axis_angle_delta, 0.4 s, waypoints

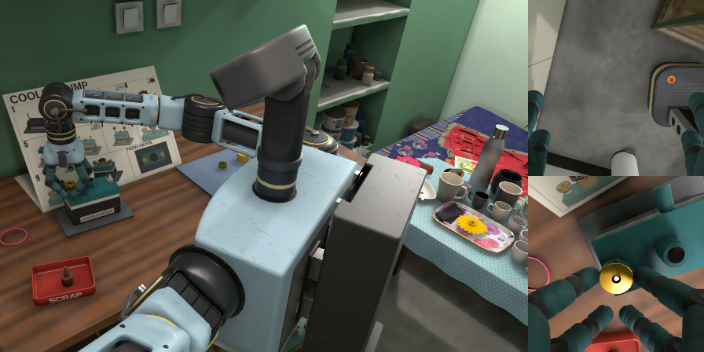R 596 -98 115, 0 -1 -100, -74 -67 1, 26, tips 19 -20 131, 19 22 131, -19 10 131, -19 -10 131. L 337 472 221, 0 0 -100, 0 -100 0, 112, tips 19 66 131, 19 -66 131, -19 -66 131, -19 66 131. Base. Camera -160 576 811, 32 -78 -55, -89 -44 11

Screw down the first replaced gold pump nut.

right position: 0.5 0.4 0.0; rotation: 0.02 -0.02 -1.00 19.4; gripper: 2.1; thumb: 0.0 0.1 0.0; index: 0.0 -0.2 0.0; middle: 0.0 -0.5 0.0; ring: 0.0 0.4 0.0
left position: 0.0 0.0 0.0
base: 0.0 0.0 0.0
